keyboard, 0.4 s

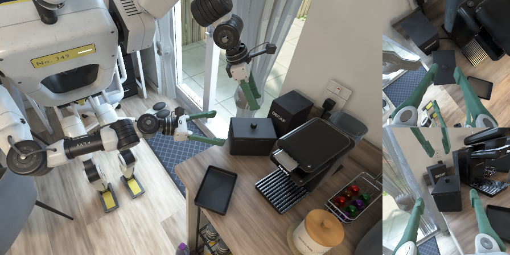R 99 627 594, 97 18 15, 15 4 -99, 124. L 216 512 611, 45 89 -11, -24 1 -97, 44. Camera 748, 1 73 69, 100 -1 0

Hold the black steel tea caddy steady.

R> d1 f35 L> f35
